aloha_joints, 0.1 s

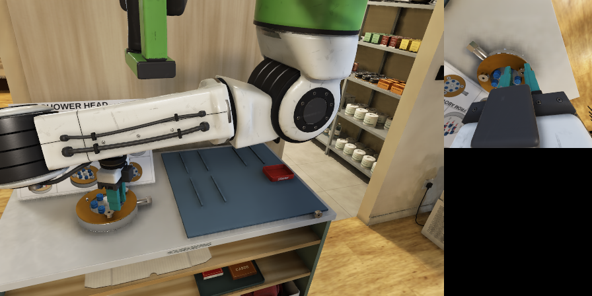R joints -86 83 111 101 -79 -71 101, 677 241 939, 0 0 -100, -87 50 0, 27. Torso joints 532. Base. Camera -5 287 1463, 78 -41 -47, -43 -90 7
[-1.500, 1.457, 1.936, 1.765, -1.374, -1.235, 1.769, 0.29, 0.532, 0.000, 0.000, 0.000]

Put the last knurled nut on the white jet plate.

[-1.463, 1.463, 1.945, 1.922, -1.291, -1.259, 1.634, 0.29, 0.532, 0.000, 0.000, 0.000]
